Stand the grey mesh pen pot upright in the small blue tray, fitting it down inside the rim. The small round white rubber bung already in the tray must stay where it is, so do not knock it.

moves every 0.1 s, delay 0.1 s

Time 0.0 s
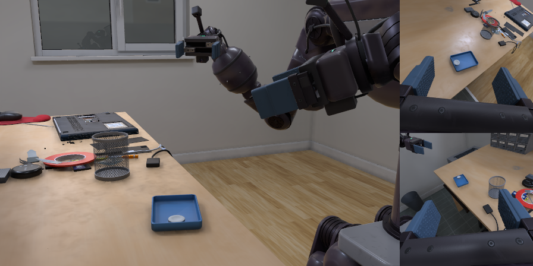C513 R498503517476519405403498524094e571556567 L525518377417537542542490590094e612450307

hold
R498501497501501499500
R495502493503502498500
R489505486506503497500
R483508479509505495500
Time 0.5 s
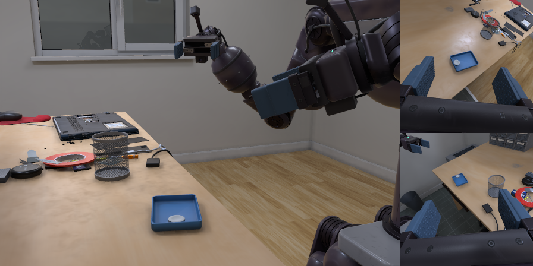C513 R497504516475522406403499526094e571555567 L525518377417537542542490590094e612450307

R478511473512507493500
R475512469514509492500
R474514468515509492500
R474515468515509492500e465477506
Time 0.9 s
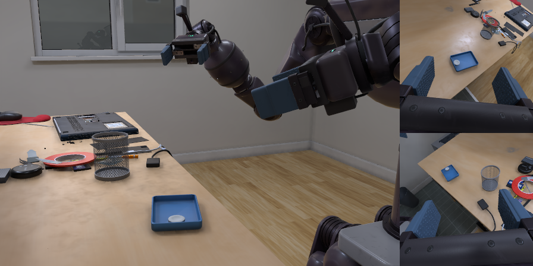C513 R487508504469540414407504535094e563549571 L525518377417537542542490590094e612450307

R474516468515509491500e461476501
R474516467515510491500
R475517468515510491500
R475518469515509491500
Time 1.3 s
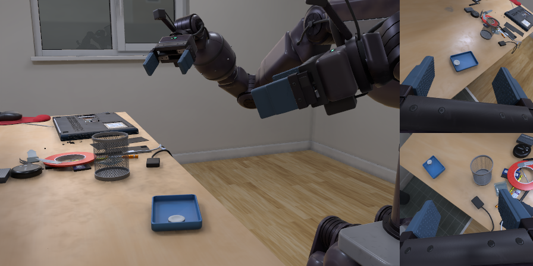C513 R477515491465561429413506548094e547538572 L525518377417537542542490590094e612450307

R475519469515509491500
R475519469515509492500
R476520470515509492500
R477521471515509492500e460491464
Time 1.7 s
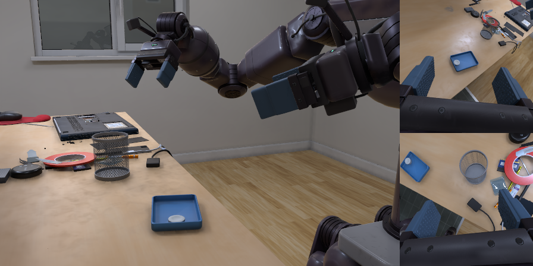C513 R466523478466578447420506560094e529529566 L525518377417537542542490590094e612450307

R478524472515509491500
R480526474514509492500
R482526478512508493500
R487525483509506495500
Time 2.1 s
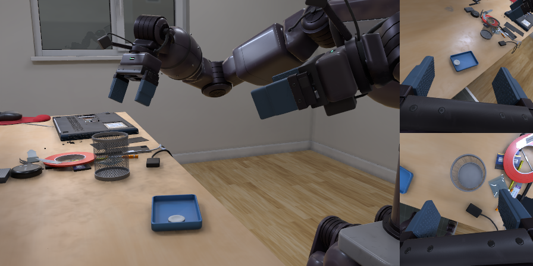C513 R458533467471590469429502570094e514526551 L524518377417537542542490590094e612450307

R491522488505503497500
R494517493
R497510497
R499504499
